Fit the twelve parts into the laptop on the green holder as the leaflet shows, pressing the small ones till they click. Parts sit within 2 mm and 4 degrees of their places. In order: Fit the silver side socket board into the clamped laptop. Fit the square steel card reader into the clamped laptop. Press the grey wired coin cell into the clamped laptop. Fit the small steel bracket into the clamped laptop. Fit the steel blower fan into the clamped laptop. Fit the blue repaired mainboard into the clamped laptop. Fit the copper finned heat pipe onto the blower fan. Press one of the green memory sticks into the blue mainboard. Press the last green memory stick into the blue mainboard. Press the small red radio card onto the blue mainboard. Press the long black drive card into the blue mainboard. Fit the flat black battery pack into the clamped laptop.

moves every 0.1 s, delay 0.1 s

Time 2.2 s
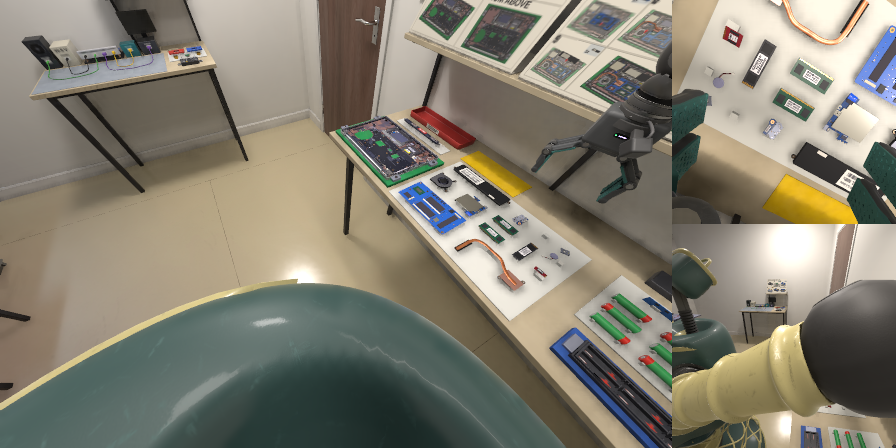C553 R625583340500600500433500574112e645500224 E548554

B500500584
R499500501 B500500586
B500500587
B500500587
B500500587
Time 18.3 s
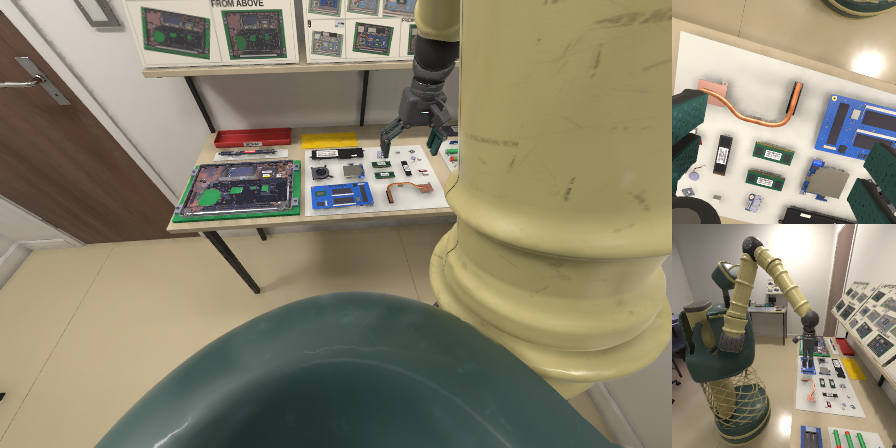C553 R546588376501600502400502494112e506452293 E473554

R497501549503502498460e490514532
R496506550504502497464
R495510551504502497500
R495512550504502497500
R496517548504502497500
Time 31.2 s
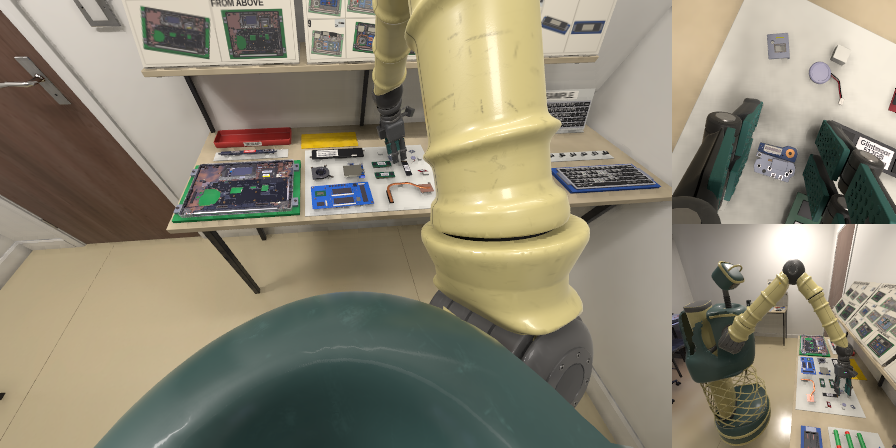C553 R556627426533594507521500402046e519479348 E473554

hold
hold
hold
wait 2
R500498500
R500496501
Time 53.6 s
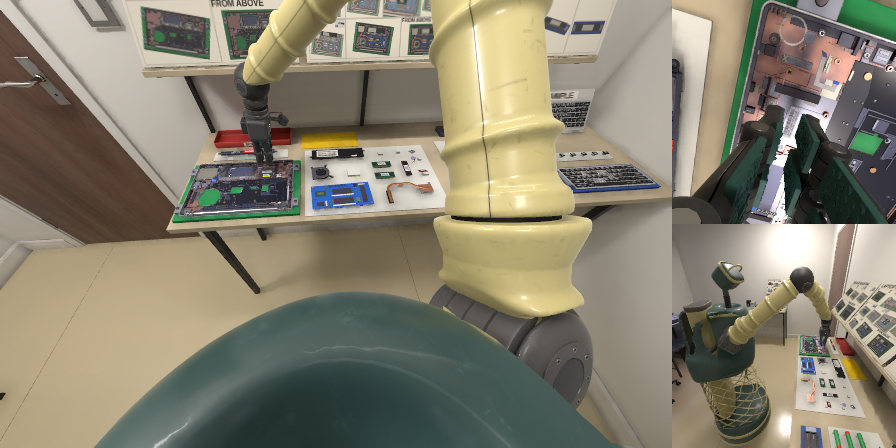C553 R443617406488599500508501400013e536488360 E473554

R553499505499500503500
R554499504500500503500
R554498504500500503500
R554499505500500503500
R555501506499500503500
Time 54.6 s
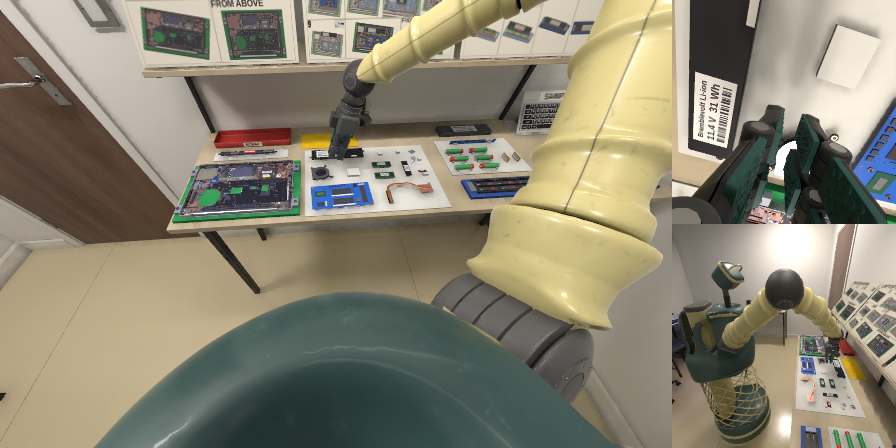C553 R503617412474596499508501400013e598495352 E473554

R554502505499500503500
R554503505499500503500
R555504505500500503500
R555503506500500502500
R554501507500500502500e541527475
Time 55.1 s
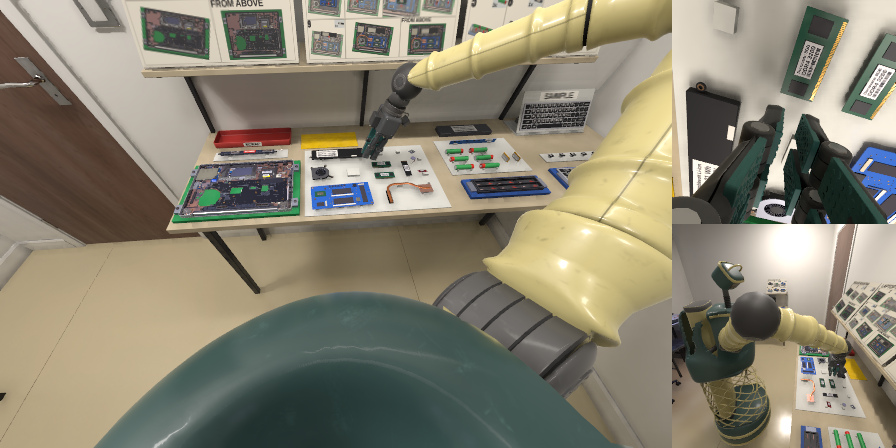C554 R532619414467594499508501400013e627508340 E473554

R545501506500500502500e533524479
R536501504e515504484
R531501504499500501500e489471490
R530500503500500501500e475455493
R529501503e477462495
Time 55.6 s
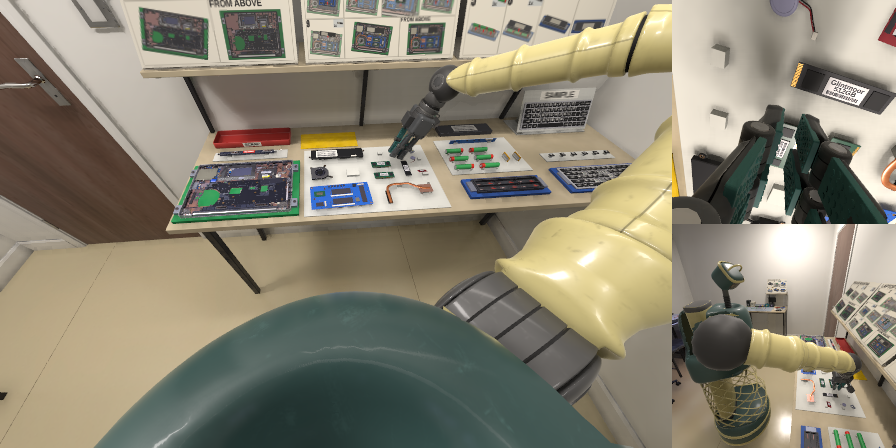C554 R555620417462593498508501400013e638512329 E473554

R524502501500501500500e487480498
R515504501e497496500
R508504501500500500500e502503501
Re502504501
hold
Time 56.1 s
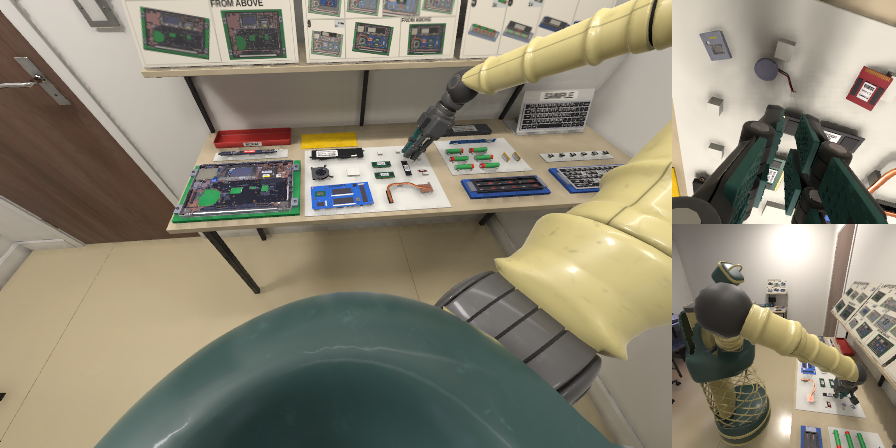C553 R567621418461592499508502400013e633502329 E473554

R502502500
hold
R498500499500500501500e499501502
R496503500499500502500e499503504
R497506501498501502500e499504506
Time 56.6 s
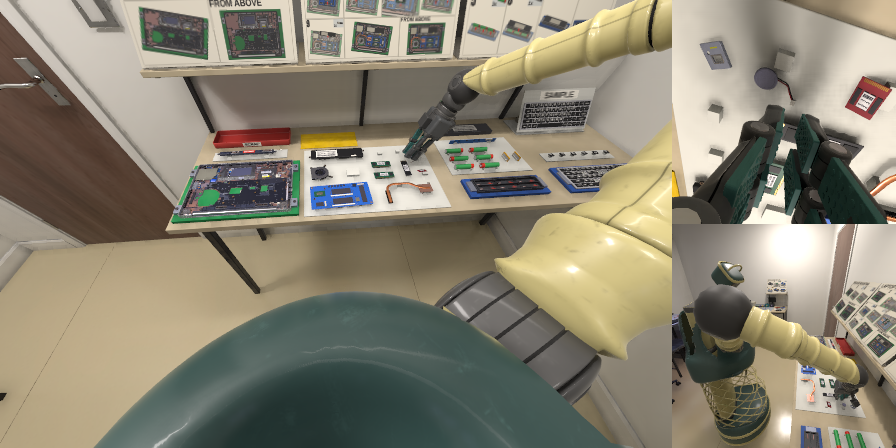C554 R567622418460592498508502400013e632502329 E473554

R499509500e497502506
R500509500e495500506
R499509499500500501500e494498505
R498505500e492496505
Re492494504
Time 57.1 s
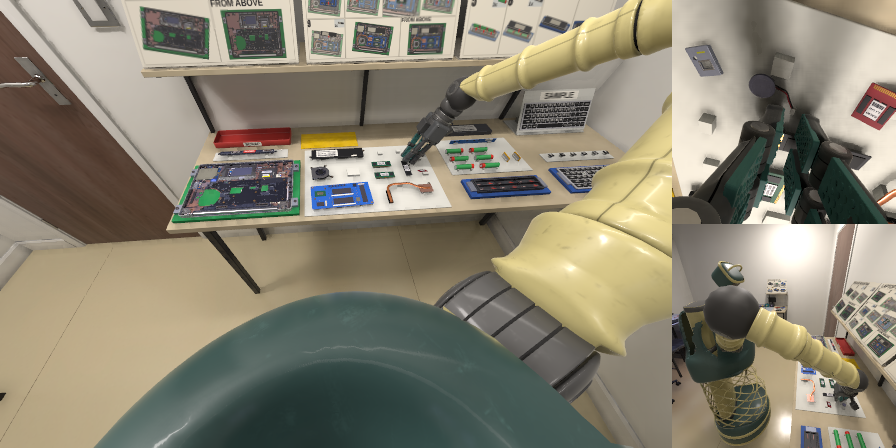C554 R567627419458591497507500400013e630502332 E473554

R499500499
hold
hold
hold
R499501500
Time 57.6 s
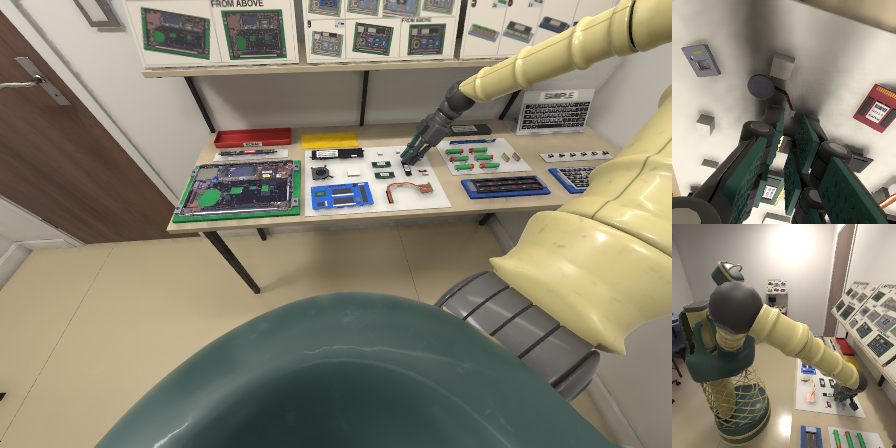C553 R566627419458591497507500400013e628501333 E473554

R499502500
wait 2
R499502500500500500494
R499502500500500500494
R499502500500500500495
R500501499
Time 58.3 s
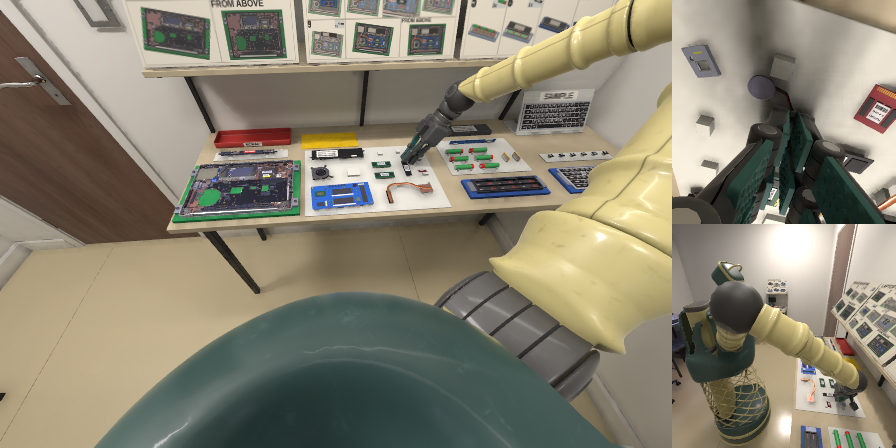C553 R566628419458591497507500400006e628501334 E473554

hold
hold
hold
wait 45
R499498500
R499495500
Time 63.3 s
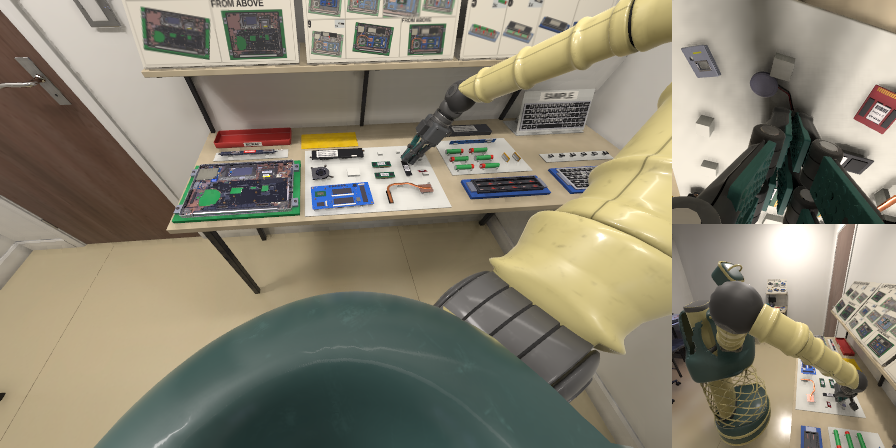C553 R566628419458591497507500400003e628501333 E473554

R500492499
R499489499
R492486498
R481485498
R470485496
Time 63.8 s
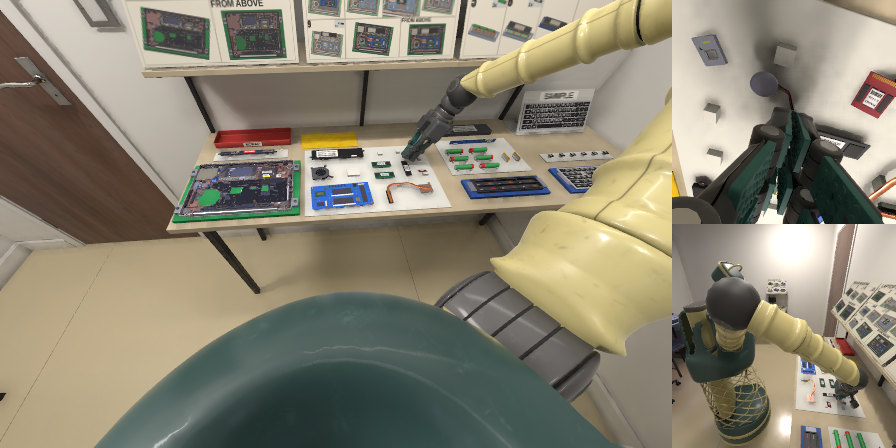C553 R565623418458591497507500400003e627498332 E473554

R461487493500500501500
R454490493
R449493493
R446494494500499501500
R445495493
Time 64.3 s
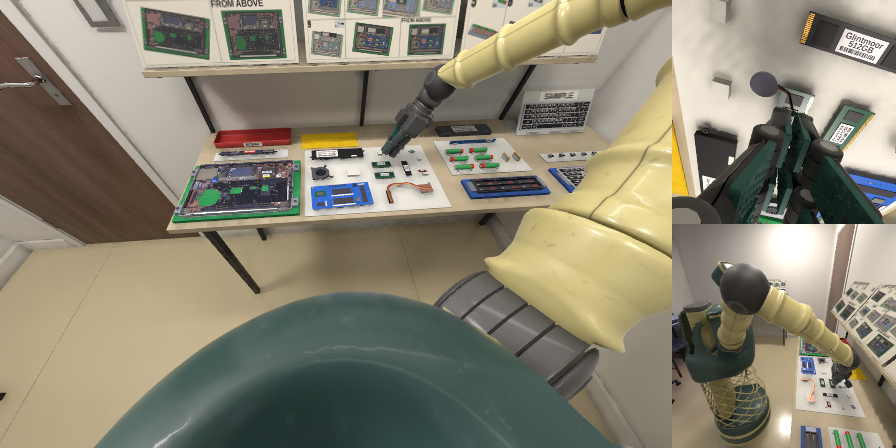C553 R544617416458591497507500400003e617492335 E473554

R447496493
R447497493501500501500
R446497492
R444497492501499502500
R443497492
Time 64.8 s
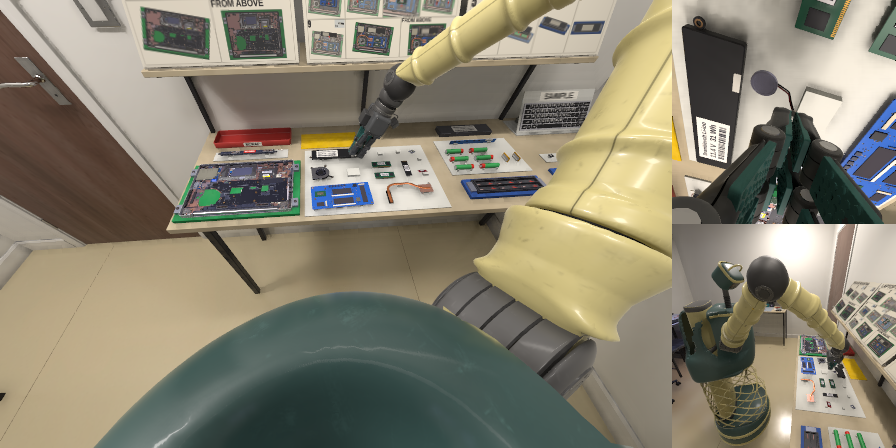C553 R518616412457590497508500400003e600486343 E473554

R445498493
R446499494
R447501493e461497513
R448502493500500502500e461499512
R449502494
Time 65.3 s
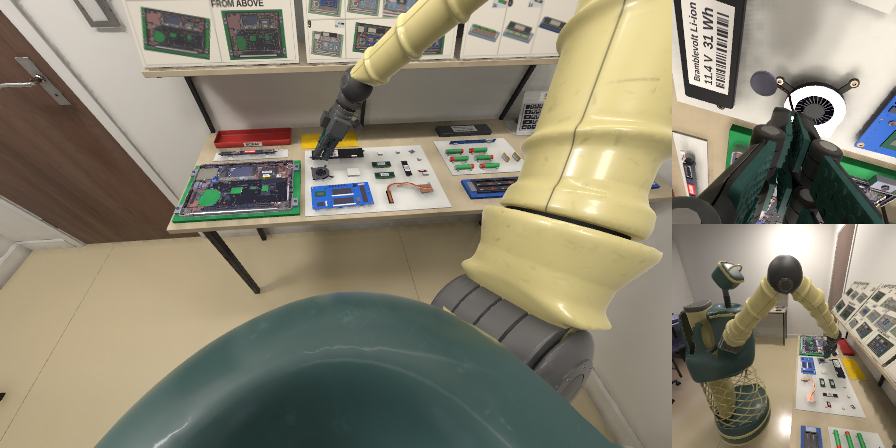C553 R485615408456590497509501400003e579483351 E473554

R449503495
R451504495501500501500
R458505495
R467505496
R478505497
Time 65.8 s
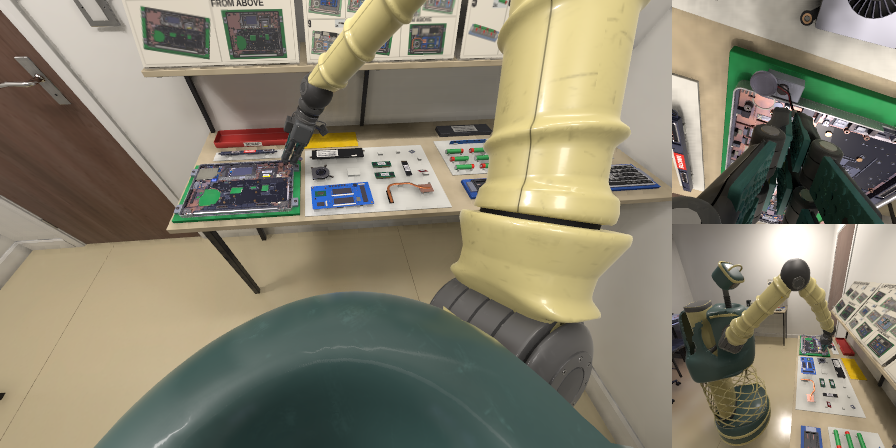C553 R460618405455589497509501400003e558484356 E473554

R488505499
R494503499500499501500
hold
hold
hold
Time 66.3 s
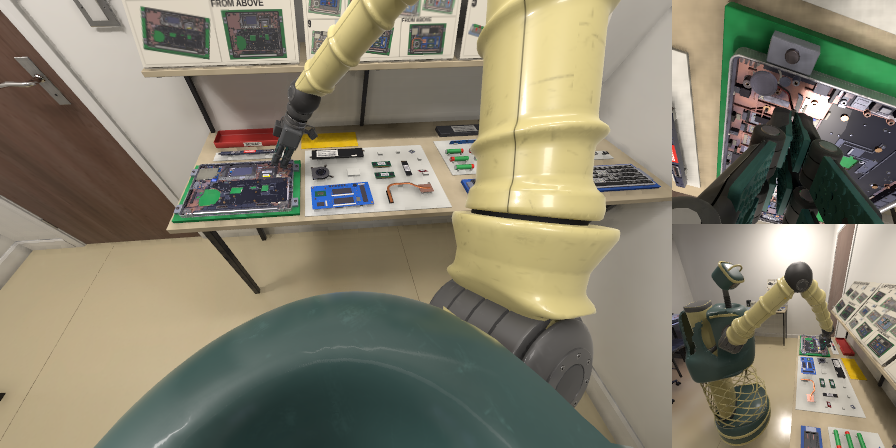C553 R453620404454589497510501400003e552486358 E473554

R500500500501500500500
R500501500503499499500
R499502499503498498500
R498503498503498498500
R498505498503498498500
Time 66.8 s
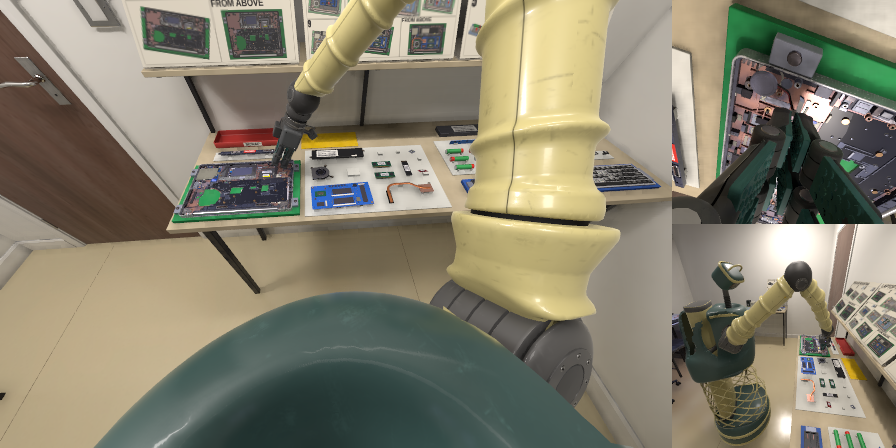C553 R453620404456590499511504401003e550485358 E473554

R498506498503499499500
R498506499
R498506499
R499505500
R500503500
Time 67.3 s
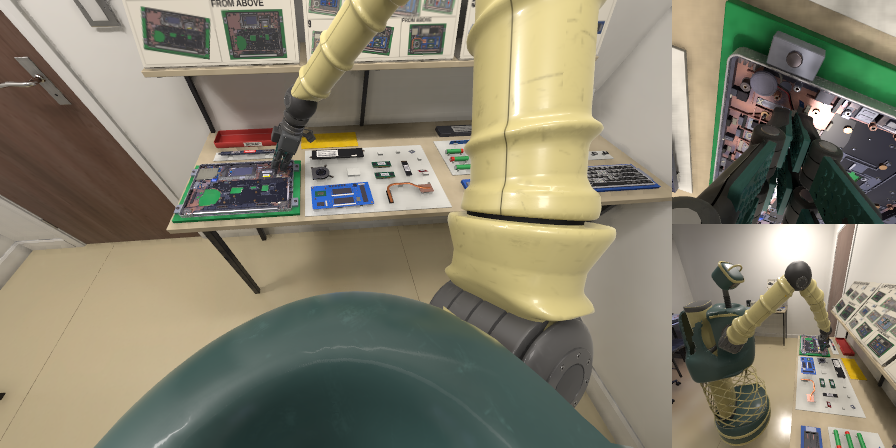C553 R452623404457590501513508401003e547484358 E473554

hold
hold
hold
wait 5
R500500499500499500504
hold
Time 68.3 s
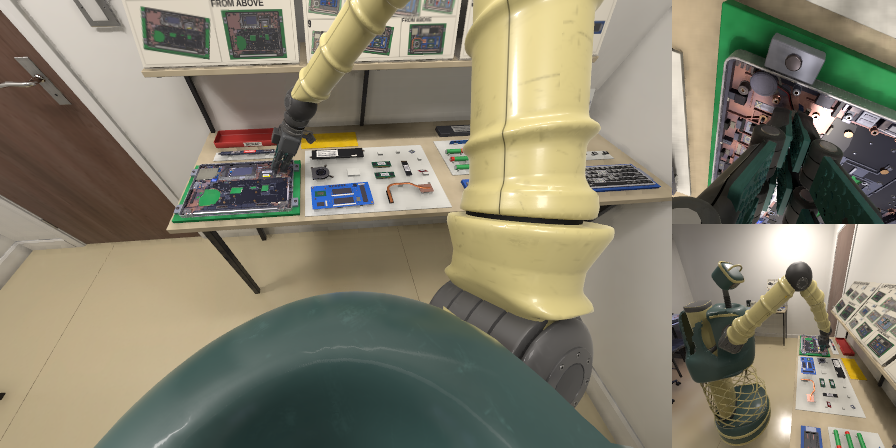C553 R452624404457590501513508401004e546485358 E473554

R500500499
R499498500
R499496500
hold
hold
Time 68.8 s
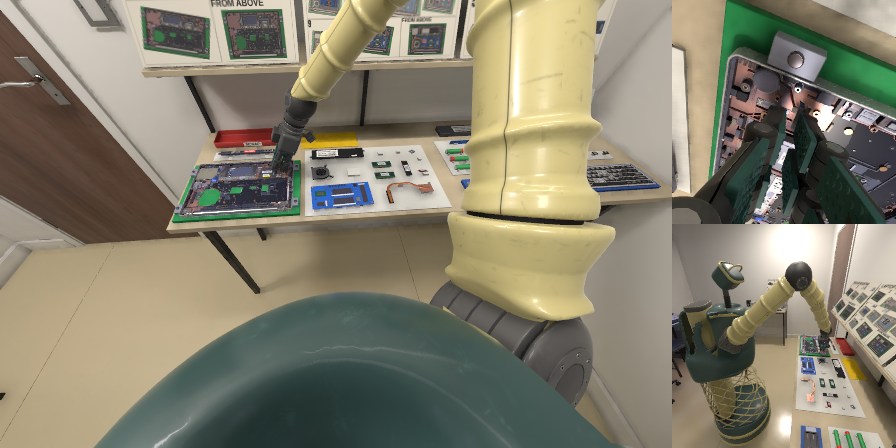C553 R452623404457590501514508401010e547485358 E473554

hold
R501500502500501498503
R501500504499502495503
R501499506498503493495
R502499509497503492500
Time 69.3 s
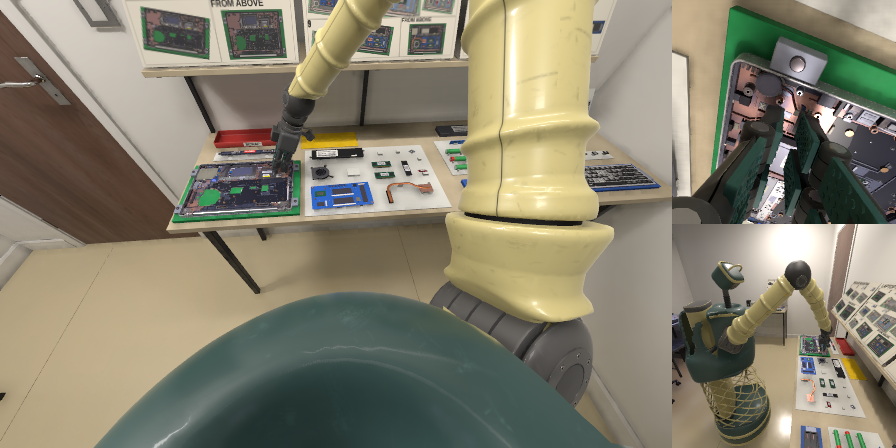C553 R452623405461592501512506401013e544483357 E473554

R503500509497503492500
R503501508498502492500
R501501506499502494500
R500500504499501496500
hold
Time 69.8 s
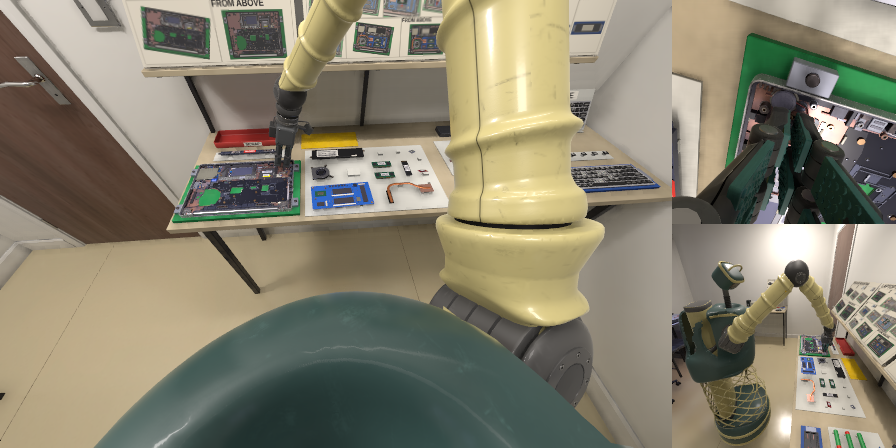C553 R453623409472596498508501400005e532482354 E473554

hold
hold
R499499500501500500495
hold
R500500500
hold
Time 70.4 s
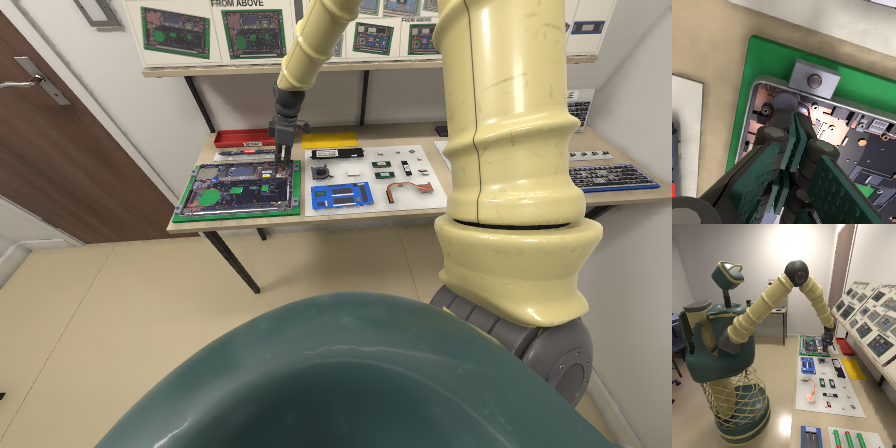C553 R453623409474597498508500400000e530481353 E473554

R500501500
R500503500
R500504499
R500504499
R500503500
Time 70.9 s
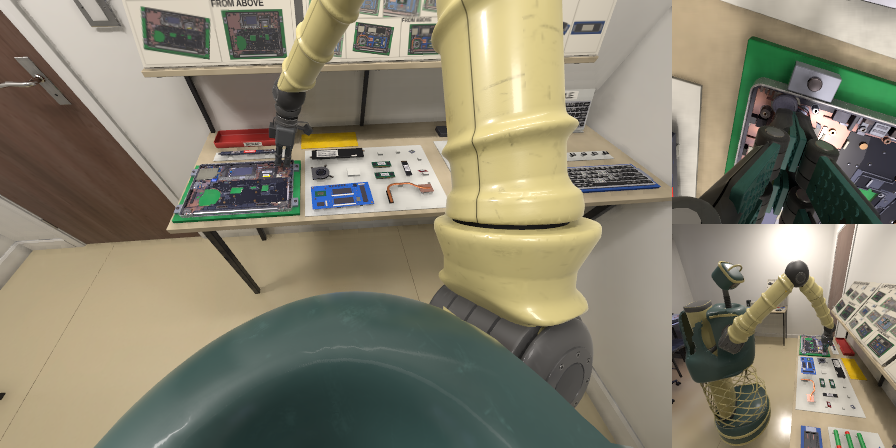C553 R453624409474597498508500400000e530482354 E473554

hold
hold
R501497500
R502493500500501500500
R509489501500503500500
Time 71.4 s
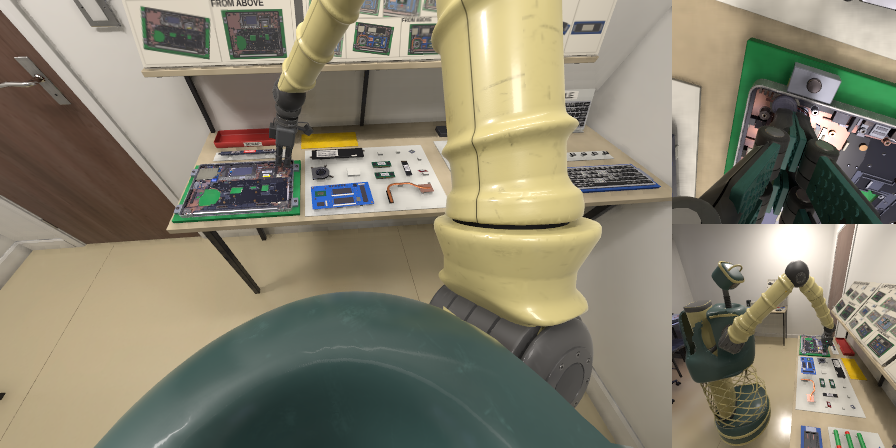C554 R454624409474597498508500400000e530482354 E473554

R518487503500505500540
R531490507500508499500
R540494509500510499500
R545495511500512499500
R548496510500513499500
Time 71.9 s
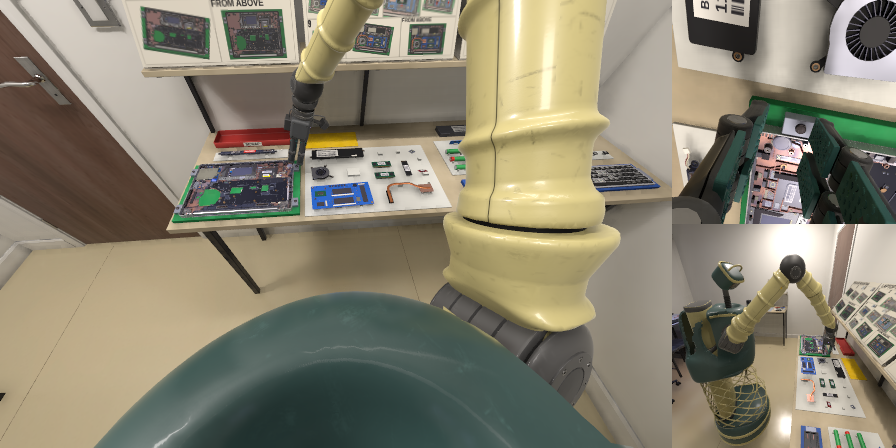C553 R469619412475597502494501400040e538477350 E473554

R550497512500514499500e519491491
R551499513500514499500e517493492
R550498513500514499500
R549498511500514499500
R548498510500514499500
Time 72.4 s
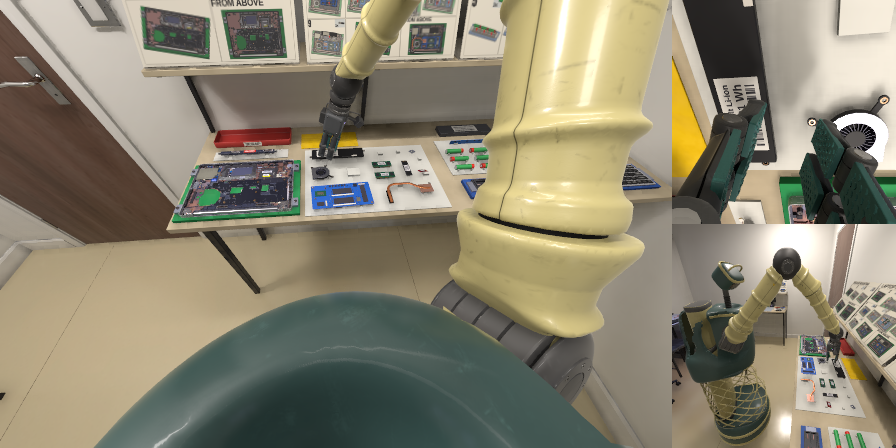C553 R496618419477597508469500405040e550473346 E473554

R547498510500514498500
R548498512500514498500
R548498512500514499500
R549498512500514499500
R550498512501514498500
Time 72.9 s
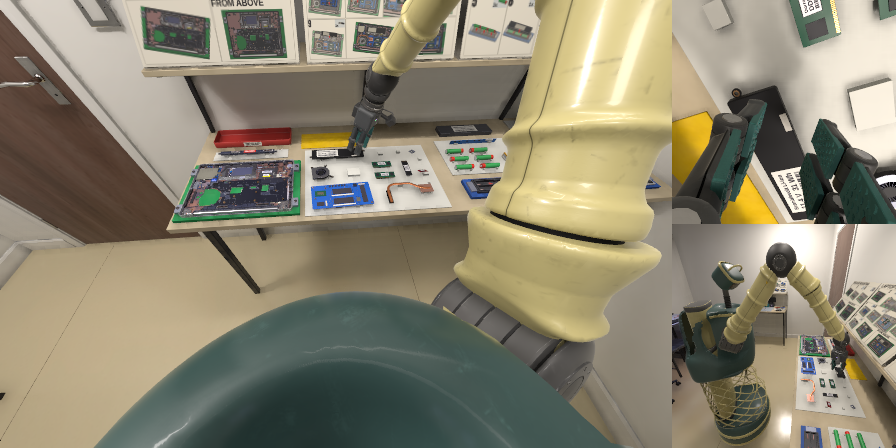C553 R522617425481597513445501416040e559471342 E473554

R550499513501514498500
R551500513500514499500
R551502513500514499500e508502502
R550503513500514499500
R547503513500514498500
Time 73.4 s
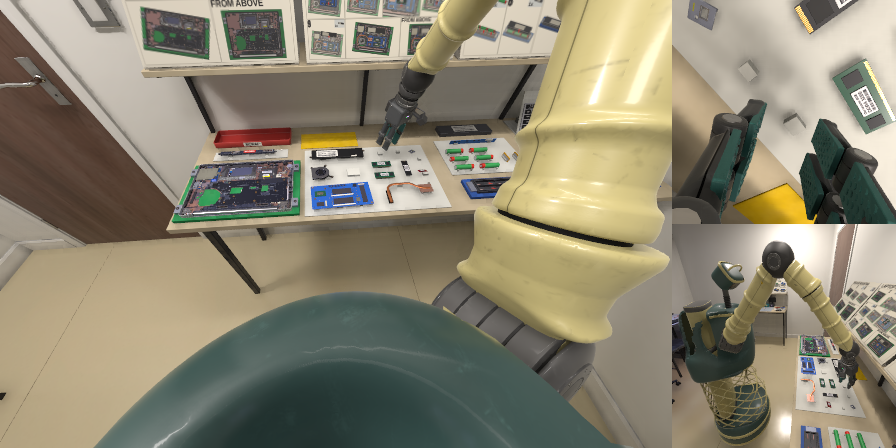C554 R550618432486597518425502434040e566472341 E473554

R546504512500513498500
R540506510501511499500
R531508508501509499500
R520507505500506499500
R510505502500503499500
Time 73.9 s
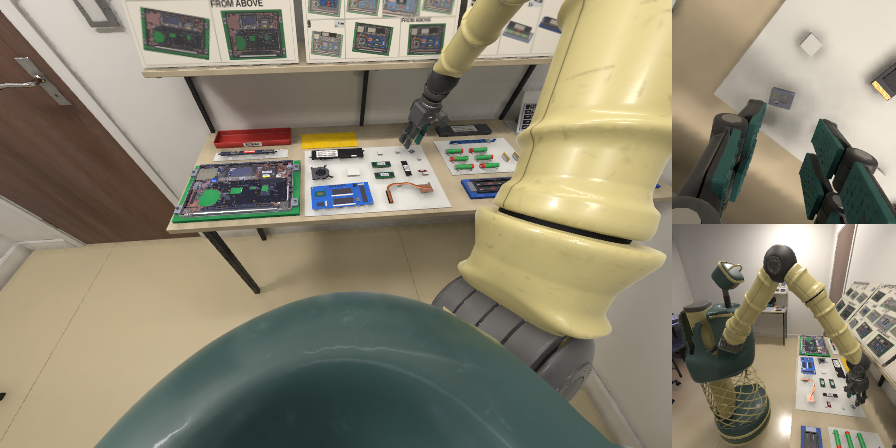C553 R571621438491597521413503450040e571475344 E473554

R504503500
hold
hold
hold
hold
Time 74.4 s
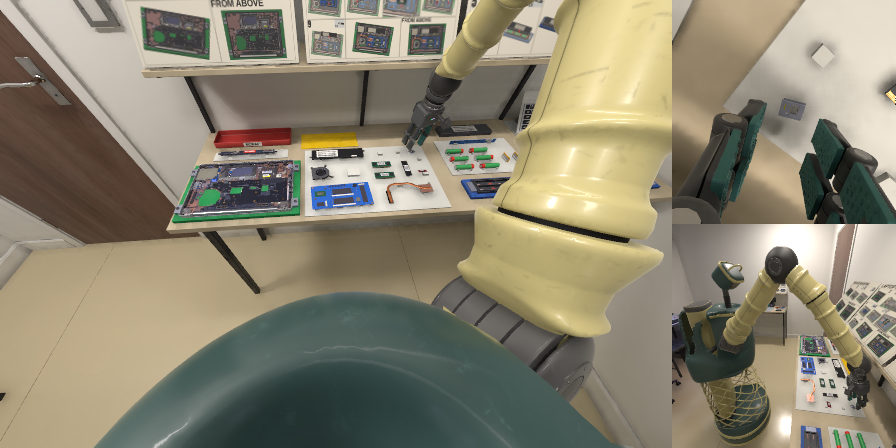C553 R573622438492597521412503452040e572476346 E473554

hold
R499499500
hold
R499499499
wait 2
R501498500500499499487
R502496499500497499500
R501497499500494498500
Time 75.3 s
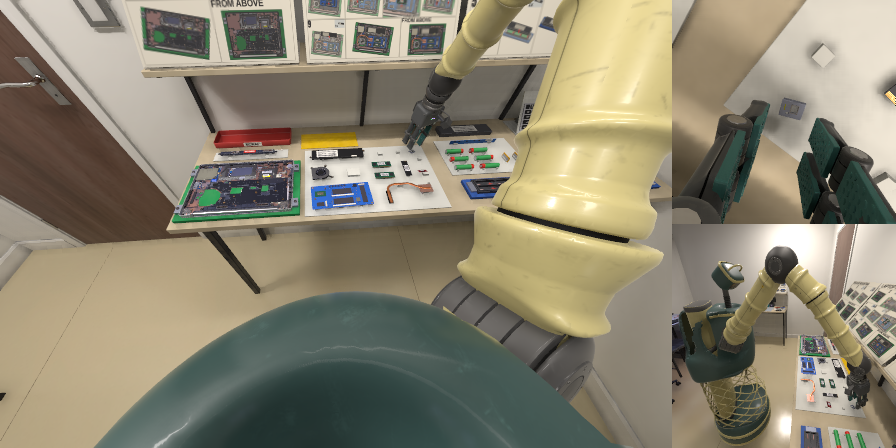C553 R573622438493598521413504451029e572476345 E473554

R501498499500491496500
R500499500501487494500
R500499500501485493500
R501499499501484493500
R502499500500484493500
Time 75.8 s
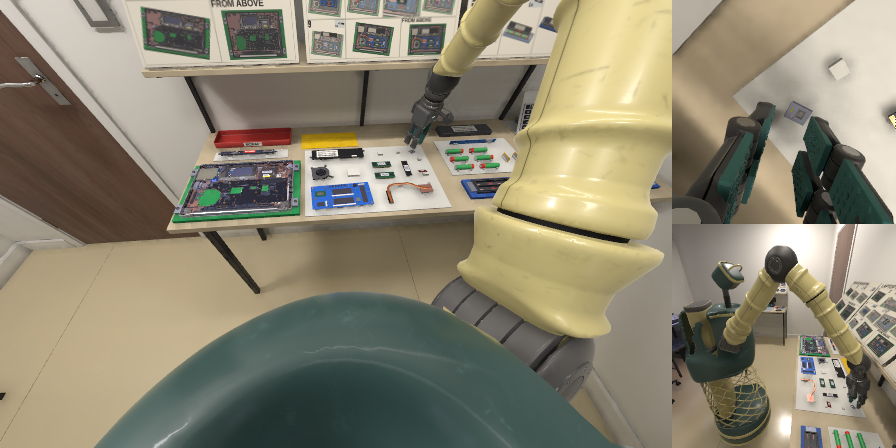C553 R573621438497598521426512433027e571475345 E473554

R502499500500484492500
R501499500500484492500
R501499500500484492500
R501499500500484492500
R501500500499484492500
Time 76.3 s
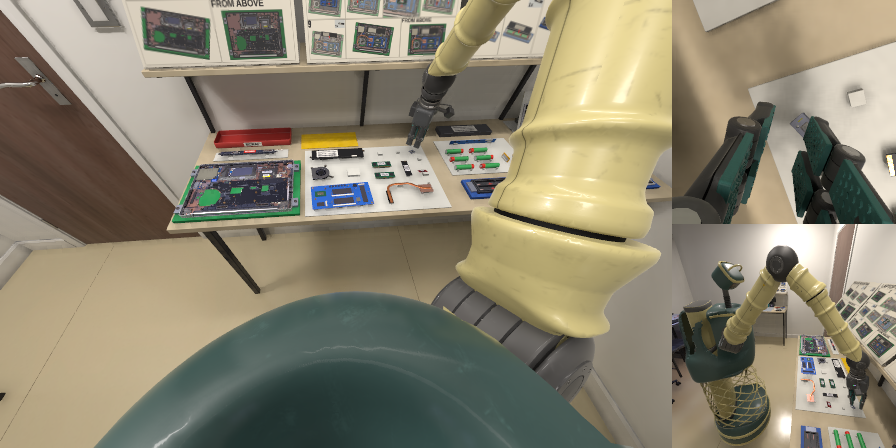C553 R575621438505598521452521414027e568475345 E473554

R501499500499484491500
R501499500499484491500
R501499499499484492500
R502499499498484492500
R502499500498484491500
